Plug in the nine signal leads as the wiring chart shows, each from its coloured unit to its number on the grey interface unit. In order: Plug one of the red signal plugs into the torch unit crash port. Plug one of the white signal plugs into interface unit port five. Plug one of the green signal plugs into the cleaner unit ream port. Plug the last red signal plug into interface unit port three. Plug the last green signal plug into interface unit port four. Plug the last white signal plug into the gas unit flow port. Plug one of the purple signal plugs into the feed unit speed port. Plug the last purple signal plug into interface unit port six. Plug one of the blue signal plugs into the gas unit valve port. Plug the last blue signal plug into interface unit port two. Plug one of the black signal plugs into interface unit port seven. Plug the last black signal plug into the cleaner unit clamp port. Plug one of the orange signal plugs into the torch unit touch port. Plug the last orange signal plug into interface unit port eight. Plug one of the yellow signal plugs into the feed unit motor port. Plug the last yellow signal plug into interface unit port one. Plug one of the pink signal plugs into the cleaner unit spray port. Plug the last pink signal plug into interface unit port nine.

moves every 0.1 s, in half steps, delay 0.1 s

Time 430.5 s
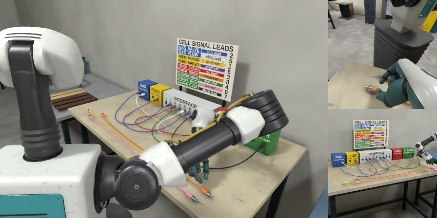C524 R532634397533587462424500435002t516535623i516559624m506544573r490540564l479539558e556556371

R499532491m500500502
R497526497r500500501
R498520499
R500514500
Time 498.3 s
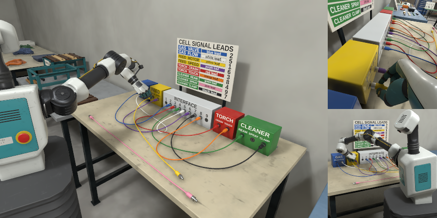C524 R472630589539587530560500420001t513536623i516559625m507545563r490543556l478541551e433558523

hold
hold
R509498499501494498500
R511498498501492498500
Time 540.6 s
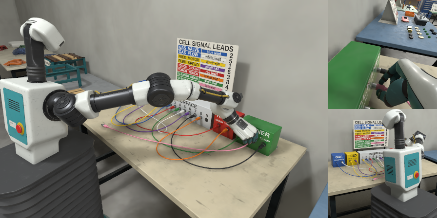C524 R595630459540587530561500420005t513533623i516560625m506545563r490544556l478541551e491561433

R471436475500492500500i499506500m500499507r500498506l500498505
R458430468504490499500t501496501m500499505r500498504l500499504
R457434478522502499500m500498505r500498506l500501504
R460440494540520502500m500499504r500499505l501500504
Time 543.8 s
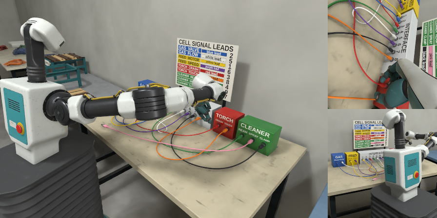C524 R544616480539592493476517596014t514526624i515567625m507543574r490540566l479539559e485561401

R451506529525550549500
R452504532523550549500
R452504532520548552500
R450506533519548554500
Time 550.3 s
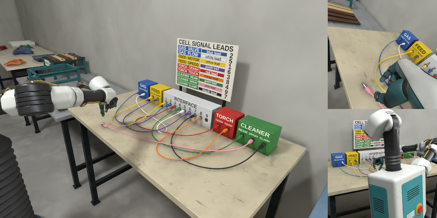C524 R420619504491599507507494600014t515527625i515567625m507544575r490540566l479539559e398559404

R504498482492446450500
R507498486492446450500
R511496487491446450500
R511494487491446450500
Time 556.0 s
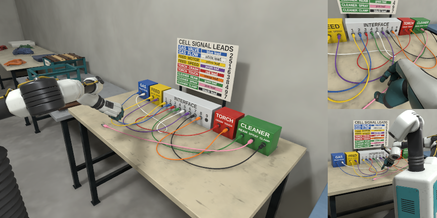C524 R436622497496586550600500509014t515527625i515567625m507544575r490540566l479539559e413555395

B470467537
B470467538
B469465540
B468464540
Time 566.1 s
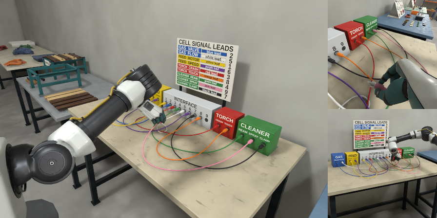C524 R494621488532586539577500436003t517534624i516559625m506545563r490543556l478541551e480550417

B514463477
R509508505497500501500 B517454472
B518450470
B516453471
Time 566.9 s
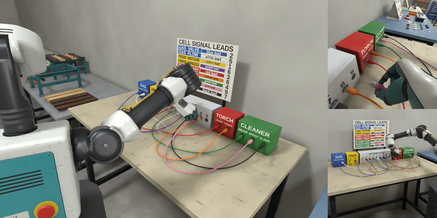C524 R534622497536587534569500427003t517534624i516559625m506545563r490543556l478541551e510550427

hold
hold
hold
hold
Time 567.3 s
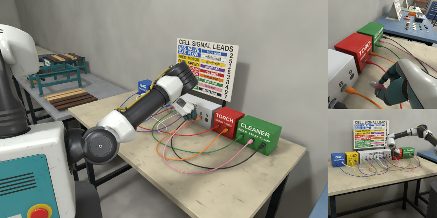C524 R533622497536587534569500428003t517534624i516559625m506545563r490543556l478541551e509550428

hold
hold
hold
hold
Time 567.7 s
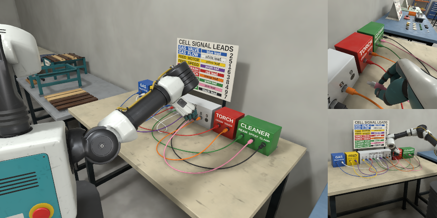C524 R533622497536587535569500428003t517534624i516559625m506545563r490543556l478541551e510550428

R503498497
R522504499500502500500
R540512502
R543526511
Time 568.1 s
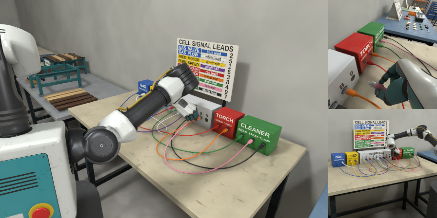C524 R537623497536587534568500427003t517534624i516559625m506545563r490543556l478541551e511552428

R534534519
R527530520t500513496i502487496
R521520518t501515495i503485495
R514508509t500513496i502487496
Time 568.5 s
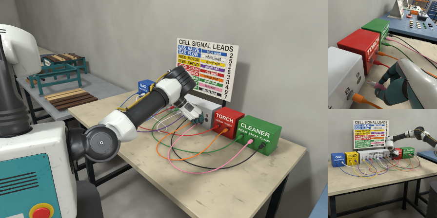C524 R544630502536587534568500427003t516534624i516559626m506545563r490543556l478541551e507555433

Rt501511497i502488496
R499494496502500501500
hold
hold
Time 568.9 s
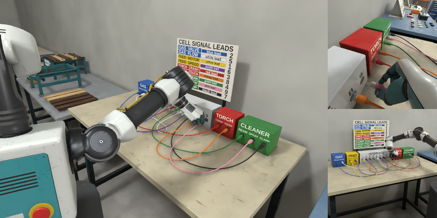C524 R545631502536587534568501427004t516534625i516559626m506545563r490543556l478541551e507555433

R504496501500502500500
R509496505501504498500
R509496505
R507496505
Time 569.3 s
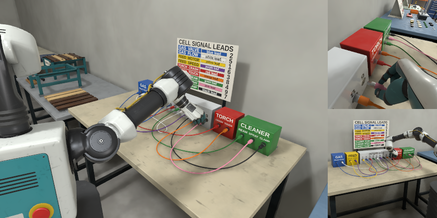C524 R546631504537586534567500426004t516534625i516559626m506545563r490543556l478541551e505556435

R506496502
hold
R501494498
hold
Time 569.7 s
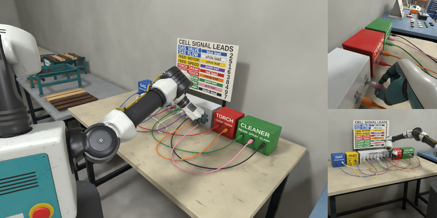C524 R547631505538586534567500426004t516534625i516559626m506545563r490543556l478541551e505556436

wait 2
R499498496
R501498498
hold
R503496499
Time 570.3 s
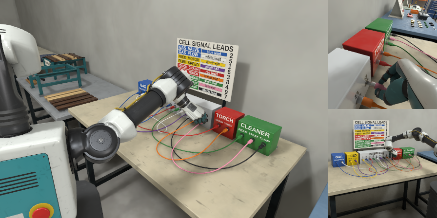C524 R547631505538586534567500426004t516534625i516559626m506545563r490543556l478541551e504557436

R503496499
R503494499
hold
hold
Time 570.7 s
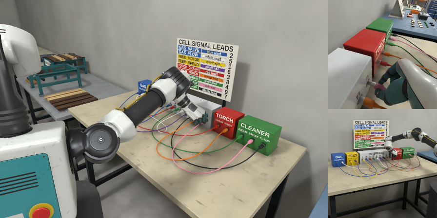C524 R548631505537586534567500426004t516534625i516559626m506545563r490543556l478541551e504557437

R499496497
hold
hold
R497492501500508500500t501514495i502487495
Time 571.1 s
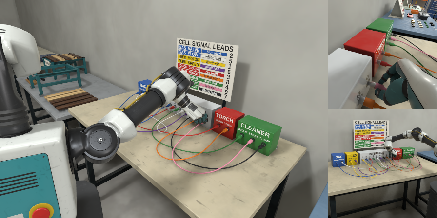C524 R548631505538586534567500426004t516534625i516559626m506545563r490543556l478541551e504557437

R495490507500514500500t502516494i503484494
R498494506500508500500t502518493i503482493
R504498499502498501500t503521492i504478491
R510500495502494501500t503524491i504475489
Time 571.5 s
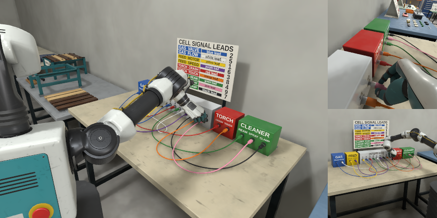C524 R548630506539586531562500422003t516535624i516559626m506545563r490543556l478541551e501558439

R510500495t503527488i505472487
R507498498500504500500t504530486i506470485
R503496503500512500500t506534483i507467482
R499496508500516500500t507533484
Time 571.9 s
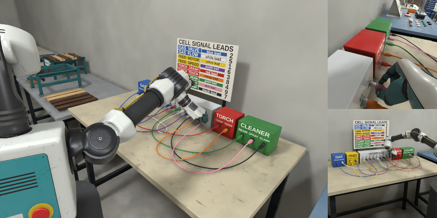C524 R549631506539587532562501422002t514536624i516558625m506545563r490543556l478541551e501559440

R498496510500516500500
R502494505500506500500
R506492502503494499500
hold
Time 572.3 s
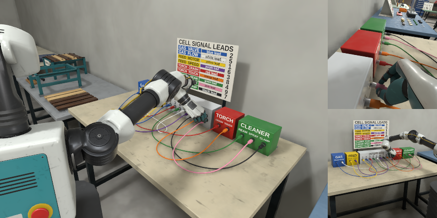C524 R549630507541587528556500417001t514536624i516559625m506545563r490543556l478541551e498561443

R506496500
hold
hold
R509494499500494500500
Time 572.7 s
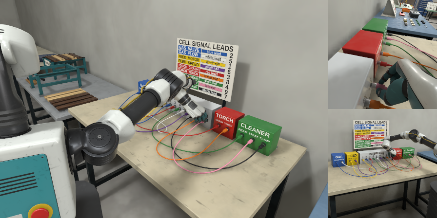C524 R549630507541587529558500419001t514536624i516559625m506545563r490543556l478541551e499560442

R512494496500492500500
R511496500503496499500
R504498506503506499500t510532484
R500498511501510498500
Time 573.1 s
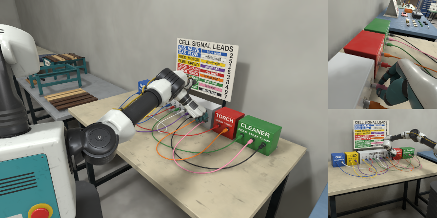C524 R550630507540587530560501420001t513536624i516558625m506545563r490543556l478541551e499560442

R500500511501510498500
R503500503501502498500
R508500496502494501500
R511500493502488501500
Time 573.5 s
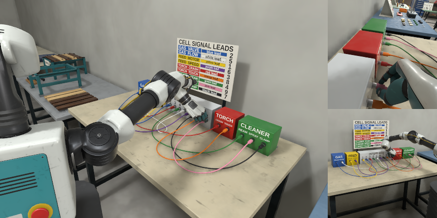C524 R550630508542587528556500417000t514536623i516559625m506545563r490543556l478541551e498562443

R510500495502488501500
R507500498501496498500
R503498503501504498500
R503498503500506500500
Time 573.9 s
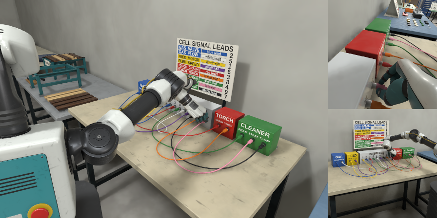C524 R550630508540586530560500420001t514536624i516558625m506545563r490543556l478541551e499561442

Rt510532484
hold
hold
R499498497t506517494i503482493
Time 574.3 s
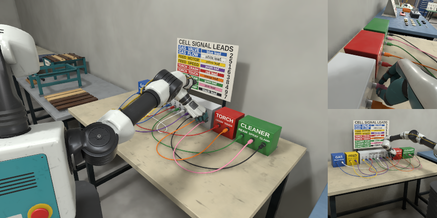C524 R550630508540587529558500419000t514536623i516558625m506545563r490543556l478541551e498561443

R495496496t499500500i500499500
Rt500498500i500502500
R496494494t500496500i500503500
R493476491t501492500i500507499m500500502r500499502l500499502
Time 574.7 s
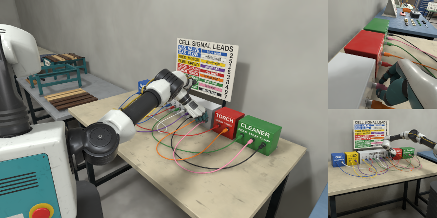C524 R550630508540587530559500419005t514534624i516562626m506545563r490543556l478541551e499560442

R490456486t501492500i499507499m500498506r501497503l501497503
R480442478500494500500i499505500m500499504r500498506l500498505
R471438468500488500500t501498500i500501500m500499507r500499504l500499503
R460436458500484500500i500499500m500500505r500500503l500500502
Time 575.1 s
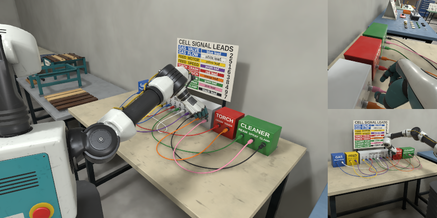C524 R546621505539587531562501422015t515526624i515568625m506544568r490540561l478539556e503553435

R453432449500486500500m500500505r500500502l501500502
R450426446500490500500r500500502
R451418446m500500502r500500502
R457424455m500500502r500500502l500500502
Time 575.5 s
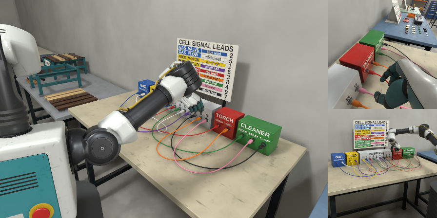C524 R536606495536586535568501427014t515527624i515568625m506543573r490540564l479539557e513548421

R464440464r500500502
R478468479r500500502
R491486490
hold
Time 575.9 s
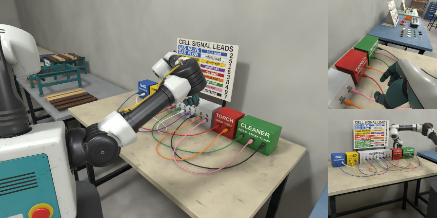C524 R531598490536586535568501427014t515527624i515567625m506543574r490540566l478539559e514545418

hold
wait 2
R499496497501500498500
R499496497
hold
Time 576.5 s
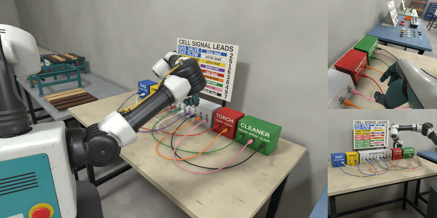C524 R532599490537586534568500426014t515527624i515567625m506543574r490540566l478539559e514545418

hold
hold
hold
hold
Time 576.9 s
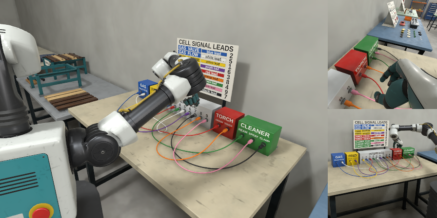C524 R532598490537586534568500426014t515527624i515567625m506543574r490540566l478539559e514545418

hold
hold
hold
hold
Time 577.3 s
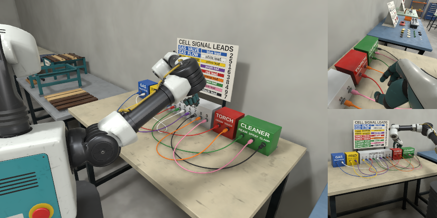C524 R532598491537586534568500426014t515527624i515567625m506543574r490540566l478539559e514545418

done
